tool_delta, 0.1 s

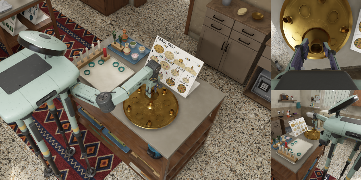R 118 1415 1132, 0 100 0, 78 0 63, 46. Base. Camera 2377, 0 78 63, 100 -1 0

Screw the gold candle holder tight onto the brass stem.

R500500500500500449500 B500500500
